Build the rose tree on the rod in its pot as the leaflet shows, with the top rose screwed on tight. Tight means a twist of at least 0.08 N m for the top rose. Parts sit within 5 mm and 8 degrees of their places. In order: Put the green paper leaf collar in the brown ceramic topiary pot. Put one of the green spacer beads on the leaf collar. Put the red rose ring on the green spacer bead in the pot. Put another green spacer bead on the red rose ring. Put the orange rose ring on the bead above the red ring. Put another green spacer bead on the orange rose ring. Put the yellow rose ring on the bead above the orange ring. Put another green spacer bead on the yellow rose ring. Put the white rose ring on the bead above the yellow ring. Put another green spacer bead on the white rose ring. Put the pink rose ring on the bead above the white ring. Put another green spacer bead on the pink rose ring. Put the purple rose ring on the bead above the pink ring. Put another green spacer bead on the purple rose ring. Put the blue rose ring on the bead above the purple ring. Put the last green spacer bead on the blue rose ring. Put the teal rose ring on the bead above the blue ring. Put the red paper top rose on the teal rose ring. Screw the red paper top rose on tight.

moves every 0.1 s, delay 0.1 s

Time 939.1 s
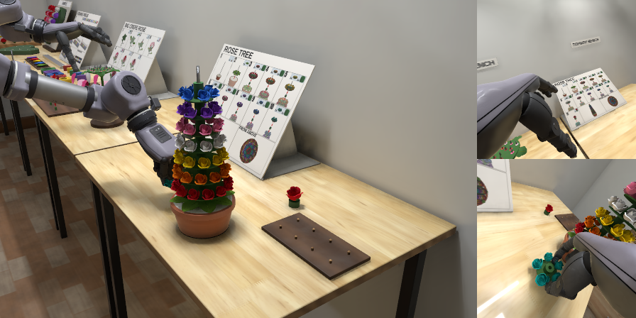C522 R467598470502600504586500449023t515520624i523571625m505545563r488542556l472540551e375524447 L399548564565575485426556462096t515512623i526395624m505394625r484394622l460398603e290524509

R490467516
R488466519
R488467518500498500500
R491474513500491500500
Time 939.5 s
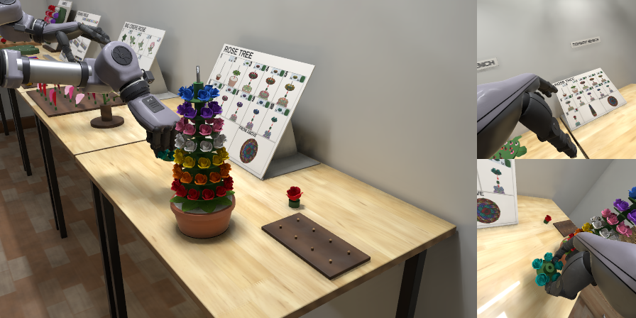C522 R462582478502600504587500450023t515520624i523571625m505545563r488542556l472540551e368525451 L399548564565575485426556462096t515512623i526395624m505394625r484394622l460398603e290525509

R494479509500485501500
R496482508500483501500
R496484509501483500500
R495483509501483500500
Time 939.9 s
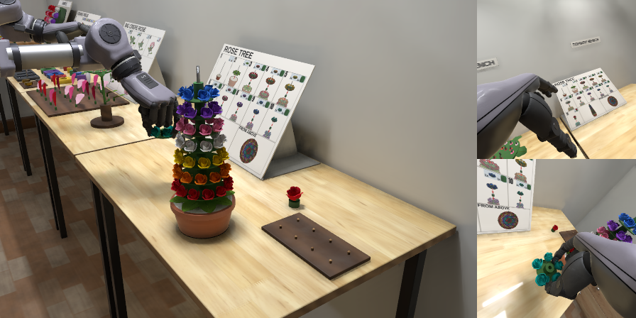C522 R460575482500600505595501469023t515520624i523571625m505545563r488542556l472540551e363525450 L399548564565575485426556462096t515512623i526395624m505394625r484394622l460398603e290525509

R495482508500483500500
R496482508501483500500
R497483508501483500500
R495483507501483501500
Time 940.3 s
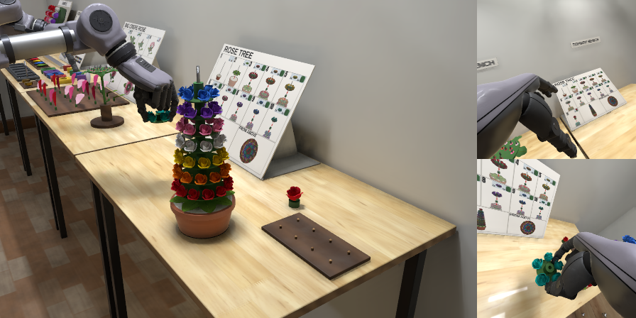C522 R458566486499600505600501498023t515520624i523571625m505545563r488542556l472540551e360525449 L399548564565575485426556462096t515512623i526395624m505394625r484394622l460398603e290525509

R493482508501483501500
R494482508501482500500
R495483507500483500500
R496483507500483500500
